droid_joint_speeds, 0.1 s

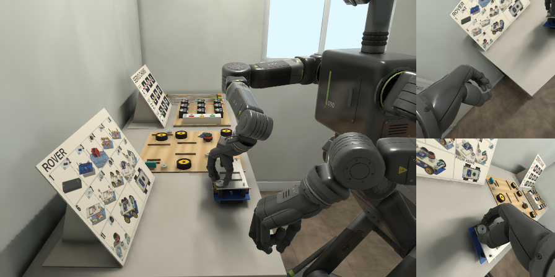R joints 88 -1 -101 86 67 -109 144, 443 20 90, 0 0 -100, 53 -85 0, 26, tips 15 27 125, 23 68 126, 6 67 125, -10 43 56, -22 42 51. L joints 116 85 -120 111 90 -48 0, 429 383 151, 0 0 -100, -91 42 0, 5, tips 15 -37 124, 24 -56 125, 6 -57 125, -10 -40 66, -22 -39 60. Torso joints 335. Base. Camera 641 809 551, -18 -91 -38, -98 20 0

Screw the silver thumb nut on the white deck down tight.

[0.24, 0.61, -0.27, 0.91, -0.70, 1.16, -1.55, 0.68, 0.000, 0.000, 0.000, 0.000, 0.000, 0.000, 0.000, 0.000, 0.000, 0.000, -0.020, 0.013, 0.000, -0.006, 0.016, -0.01, 0.00, -0.01, -0.01, 0.00, 0.02, -0.01, 0.95, 0.000, 0.000, 0.000, 0.000, 0.000, 0.000, 0.000, 0.000, 0.000, 0.000, 0.000, 0.000, 0.000, 0.000, 0.000, 0.005, 0.000, 0.000, 0.00]
